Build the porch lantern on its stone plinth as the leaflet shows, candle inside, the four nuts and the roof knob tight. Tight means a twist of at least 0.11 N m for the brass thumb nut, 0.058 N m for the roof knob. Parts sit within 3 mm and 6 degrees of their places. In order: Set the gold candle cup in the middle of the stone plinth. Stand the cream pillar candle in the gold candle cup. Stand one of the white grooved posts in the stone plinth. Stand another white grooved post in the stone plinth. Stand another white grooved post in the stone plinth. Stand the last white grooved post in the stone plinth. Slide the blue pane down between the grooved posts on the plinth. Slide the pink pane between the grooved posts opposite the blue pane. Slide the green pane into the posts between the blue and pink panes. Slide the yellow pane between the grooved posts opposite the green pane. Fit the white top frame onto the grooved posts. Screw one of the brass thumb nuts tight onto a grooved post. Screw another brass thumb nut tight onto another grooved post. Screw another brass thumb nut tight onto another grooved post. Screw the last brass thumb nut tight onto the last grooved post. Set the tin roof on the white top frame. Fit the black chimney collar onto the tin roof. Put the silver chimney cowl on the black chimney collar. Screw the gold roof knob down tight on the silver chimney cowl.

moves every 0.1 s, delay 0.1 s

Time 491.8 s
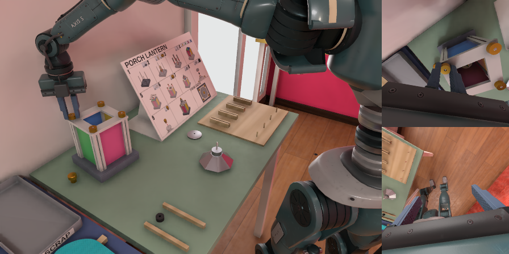C534 R646552476500600500599500515110e711530459 L414612431500600500598500521020e478521417

L499500500500519500500
L499501500500531500500
L499501500500540500500e500500498
L499501500500544500500
L499501500500544501500e500500500
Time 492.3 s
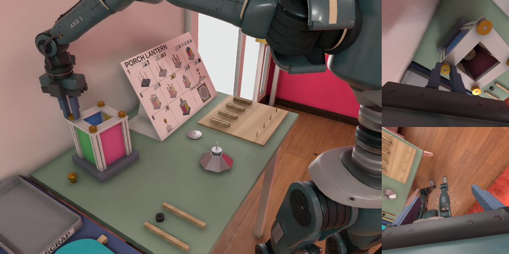C534 R646552476500600500599500515110e711530459 L414613430500600500595500470020e478521416

L499500500500544501500e501500502
L499500500500545500500e501501501
L499500500500544500500e500501501
L499500500500544500500e500500501
L499500500500545501500e500499501
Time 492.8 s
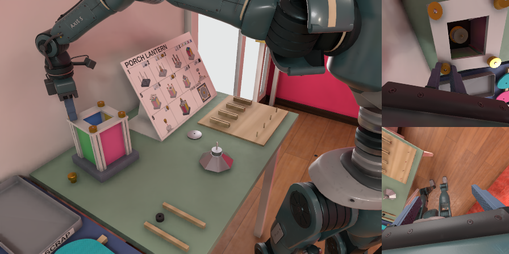C534 R646552476500600500599500515110e711530460 L414613430500600500541500409020e478521416

L499500500500545501500e501499501
L499500500500544500500e500501501
L499500500500544500500
L499500500500544500500e500501500
L499500500500543501500e501501502
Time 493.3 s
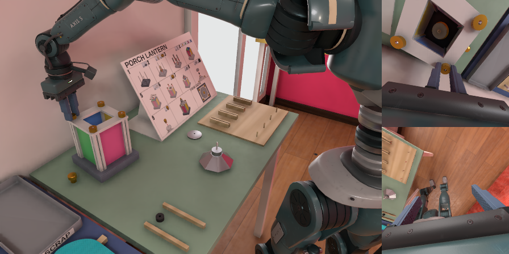C534 R646552476500600500599500515110e711530459 L414613430500600500459500409020e478520416

L499499500500544501500e501499501
L499499501500544500500
L499499501500543500500e499500500
L499499501500544500500e500501502
L499499501500544501500e500500501
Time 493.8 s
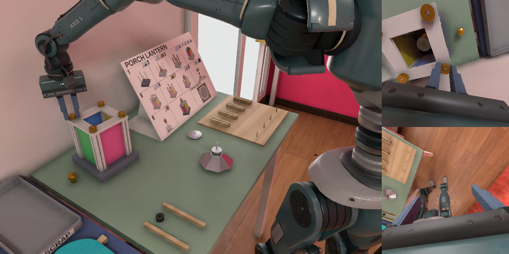C534 R645552476500600500599500515110e711530459 L414613430500600500405500470020e478521416

L499499501501543501500e500499500
L499499501501544500500e500500501
L499499501500544500500e500500501
L500499501500544501500e501498500
L500499501500544501500e501498500
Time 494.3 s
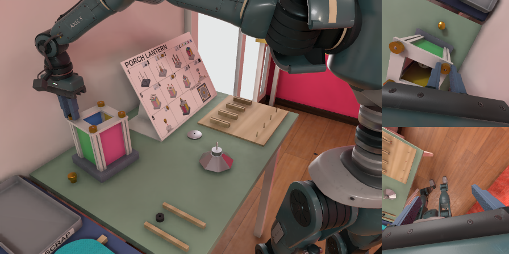C534 R645552476500600500599500515110e711530459 L414613430500600500414500551020e478521416

L500499501500544500500e500499500
L500499501500543500500e499499497
L500499501500534500500e498499495
L500499501500524500500e499498497
L500499500500513500500e500498499
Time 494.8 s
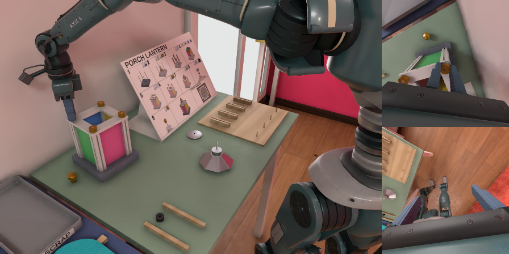C534 R645552476500600500599500515110e711530459 L414613431500600500471500596020e478520415

hold
hold
hold
L500499501501500500514
L500499501501500500512
L500499500500500500500
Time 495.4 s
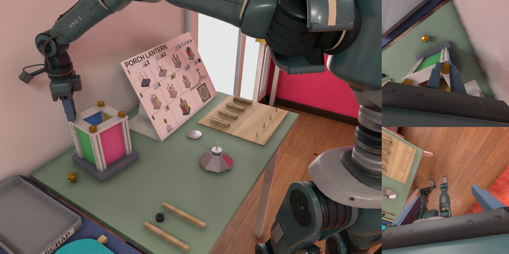C534 R645552476500600500599500515110e711530459 L414613431500600500478500598020e477520415

L500500499
L500500499500498500500
L500500500500489500500
L500500500500478500500
L500501500500464500500
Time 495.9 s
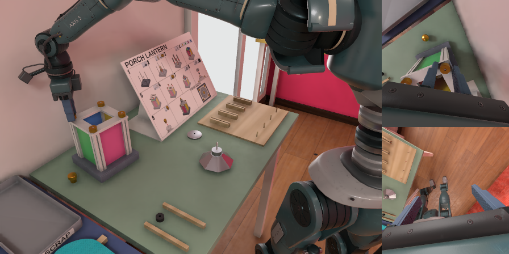C534 R645552476500600500599500515110e711530459 L414612431500600501471499596032e477520415

L500501500500454500500
L500500500500450500500
L500500500500449499500
L500500500500449499500
L500500500500448500500
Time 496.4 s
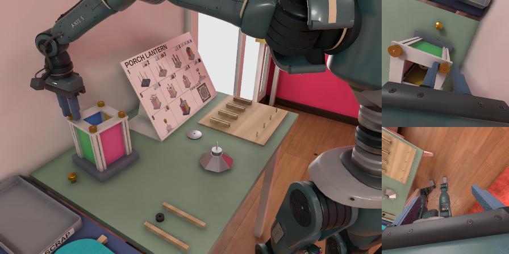C534 R646552476500600500599500515110e711530459 L414612431500600500410500543032e478521417

L500500500500449500500
L500500500500450500500
L500500500500449500500
L500500500500448500500
L501500500500449500500
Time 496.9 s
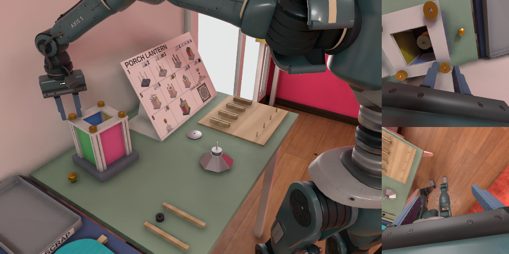C534 R645552476500600500599500515110e711530459 L414612430500600500415500448032e478521417

L501500499500450500500
L500500499500449500500
L499500500500449500500
L500500501501449500500
L500500500501449500500
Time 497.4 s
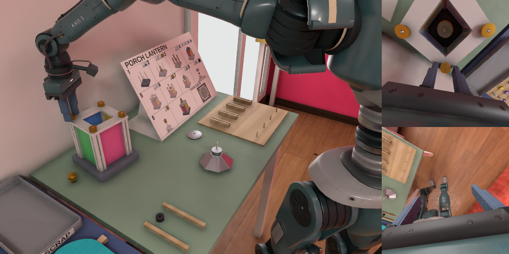C534 R645552476500600500599500515110e711530459 L414612430500600500496500400032e478521417

L500500500500449499500
L500500500500449499500
L500500500500449500500
L500500500500449500500
L500500500500449500500
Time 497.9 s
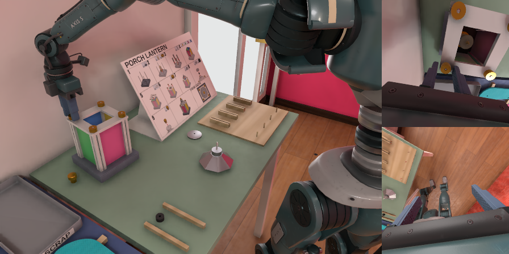C534 R645552476500600500599500515110e711530459 L414612430500600500581500441032e478521417

L500500500500451500500
L500500500500460500500
L500500500500471500500
L500500500500485500500
hold
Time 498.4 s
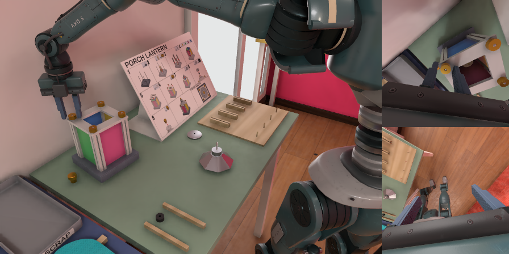C534 R645552476500600500599500515110e711530459 L414612430500600500598500518032e478521417

hold
L500500500500500500480
hold
hold
hold
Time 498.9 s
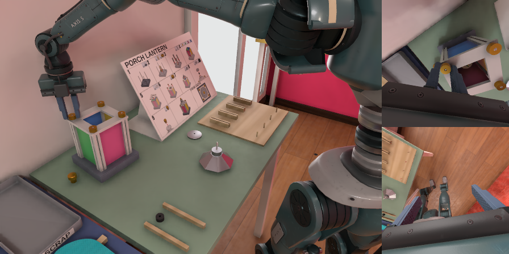C534 R646552476500600500599500515110e711530459 L414612431500600500598500522020e478521417

L499500500500502500500
L499500500500510500500
L499500500500519500500
L499500500500530501500
L499500500500540501500e500499499
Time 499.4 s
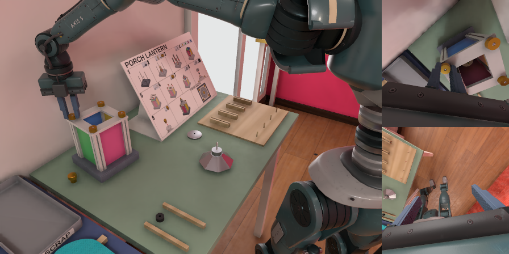C534 R646552476500600500599500515110e711530459 L414612430500600500600500507020e478521416

L499500500500544500500e501501501
L499500500500544500500e500501501
L499500499500544501500
L499500499500544501500e500500500
L499500500500545500500e501502502
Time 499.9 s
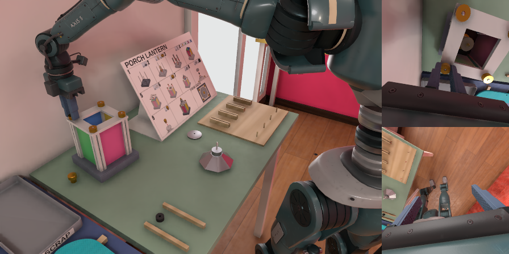C534 R646552476500600500599500515110e711530459 L414612430500600500575500434020e478520416

L499500500500544500500e500501501
L498500500500544501500
L498500500500544501500e500500500
L498500500500544501500e501501502
L498500500500544501500e501501501
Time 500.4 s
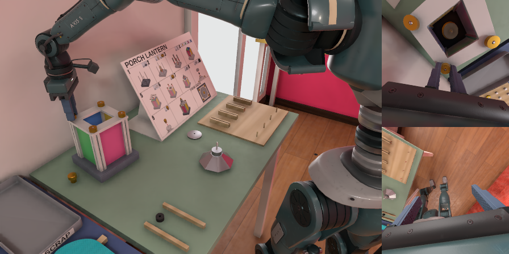C534 R646552476500600500599500515110e711530459 L414612430500600500500500400020e478520416

L498500500500544501500e500500499
L498500500500544501500e499500499
L498500500500545501500e500499500
L498500500500544501500e500500501
L498500501500544501500e500500501
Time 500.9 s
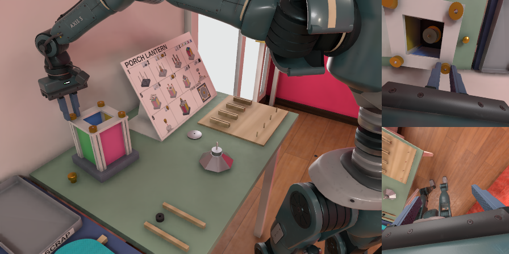C534 R646552476500600500599500515110e711530460 L414612430500600500425500433020e478521416

L498500501500544501500e500500501
L499500501500544501500e500500501
L499500501500545501500e500499500
L499500501500544500500e500500500
L499500501500543500500
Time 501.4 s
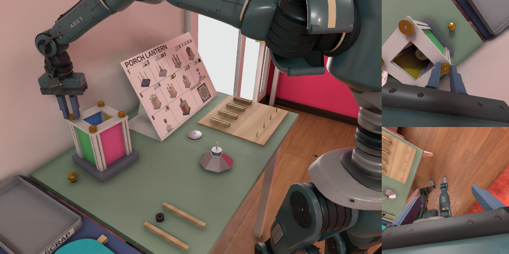C534 R646552476500600500599500515110e711531460 L414612430500600500401500512020e478521416

L499500501500544501500e500500500
L499500501501544500500e501501502
L499500501501544500500e501500502
L499500500500542501500
L499500500500534501500
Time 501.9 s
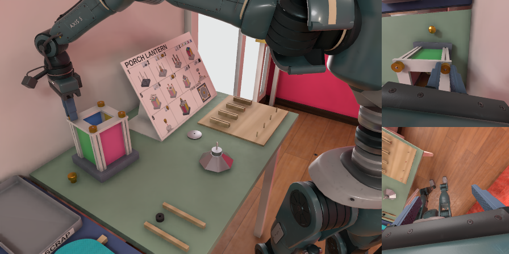C534 R645552476500600500599500515110e711530459 L414612430501600500443500582020e478521416

L499500500500524500500
L500500500500513500500
hold
hold
hold
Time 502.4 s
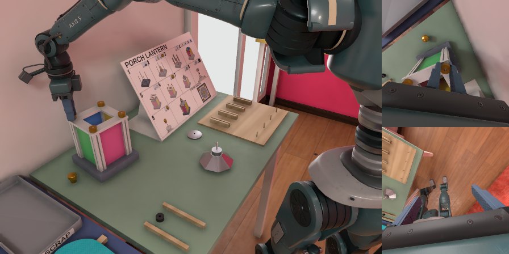C534 R645552476500600500599500515110e711530459 L414612431500600500478500598020e477520415

L500500500500500500514
L500500500500500500512
hold
hold
L500500500500494500500
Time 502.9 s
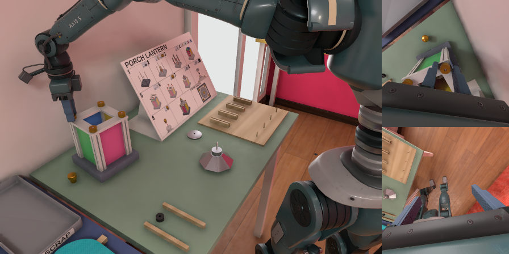C534 R645552476500600500599500515110e711530459 L414612431500600500478500598032e477520415

L500500500500484500500
L500500500500471500500
L500501500500458500500
L500501500500452500500
L500500500500450500500
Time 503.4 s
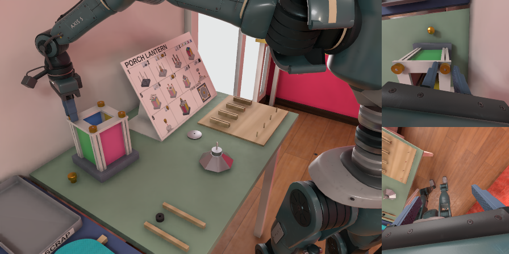C534 R645552476500600500599500515110e711530459 L414613431500600500432500574032e478521417

L500499500500449500500
L500499501500449500500
L500500501500448500500
L500500500500449500500
L500500500500450500500
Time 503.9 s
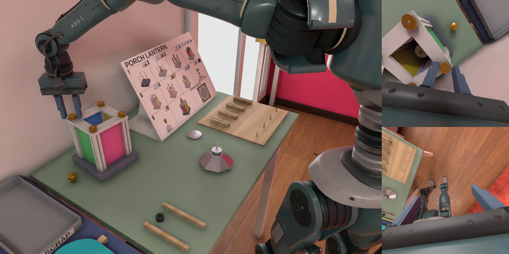C534 R645552476500600500599500515110e711530459 L414612431500600500401500484032e478521417

L500500500500450500500
L500501500501448500500
L500501499501448500500
L500500500500449499500
L500500500500449499500
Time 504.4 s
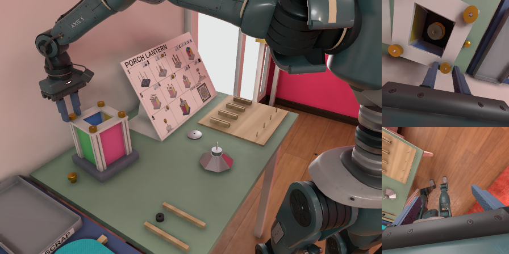C534 R645552476500600500599500515110e711530459 L414613430500600500458500409032e478521417

L500500500500449500500
L500500500500449500500
L500500500500449500500
L500500500500449500500
L500500500500449500500
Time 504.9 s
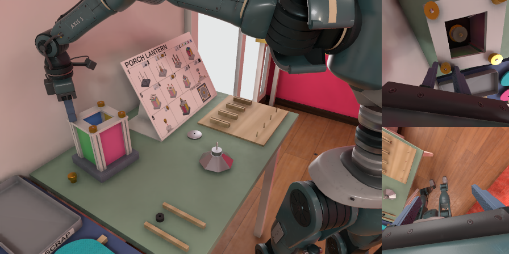C534 R646552476500600500599500515110e711530459 L414613430500600500551500414032e478521417

L500500500500448500500
L500500500500449500500
L500500500500449500500
L500500500500454500500
L500501500500466500500
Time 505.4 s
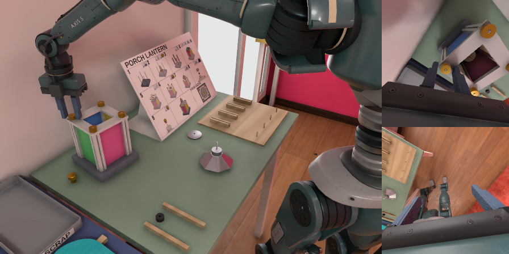C534 R645552476500600500599500515110e711530459 L414613430500600500600500495032e478521417

L500501500500479500500
L500500500500491500500
hold
L500500500500500500500
L500500500500500500480
hold
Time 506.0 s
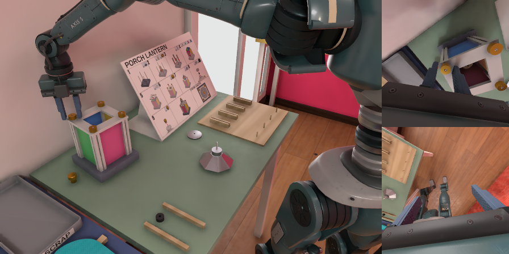C534 R646552476500600500599500515110e711530459 L414613430500600500598500522032e478521417

hold
hold
hold
hold
L499500500500505500500
L499500500500514500500
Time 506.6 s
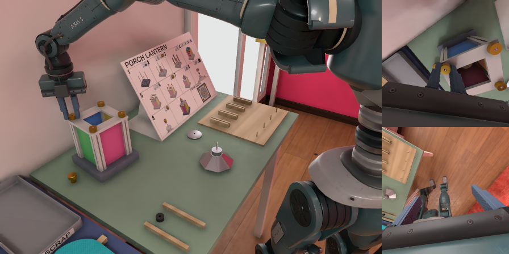C534 R646552476500600500599500515110e711530459 L414613430500600500598500522020e478521417

L499499500500525500500
L499499500500536500500e500499499
L499499500500542500500e501500501
L499499500500544500500e500501500
L498499500500544500500e500501499
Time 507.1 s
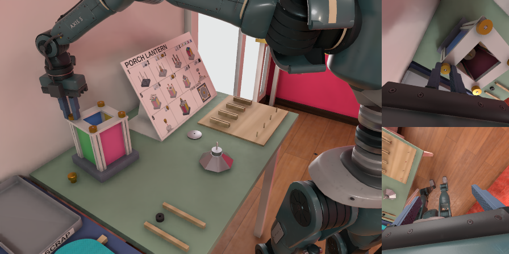C534 R646552476500600500599500515110e711530459 L414613430500600500595500469020e478521416

L498499500501544500500e500500499
L498499500501544501500e500499499
L499499500500544501500e500499500
L498499500500544501500
L498499500500544501500e500500500
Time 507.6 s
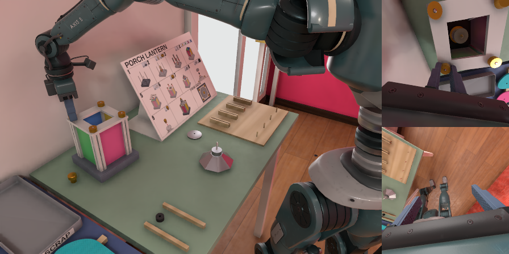C534 R646552476500600500599500515110e711531459 L414613430500600500541500409020e478521416

L498499500500545501500e501501502
L498499500500545501500e500500501
L499499500500544501500e500498501
L499499500500544501500e500499501
L499499500500545501500e500499501
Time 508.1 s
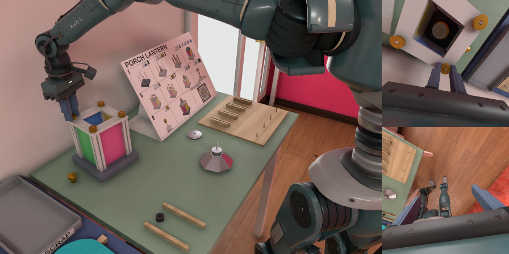C534 R645552476500600500599500515110e711530460 L414613430500600500459500409020e478521416

L498499501500545501500
L498499501500544500500e500501500
L499499501500543500500e501501502
L499499501501544501500e501498501
L499499501501544501500e501499501
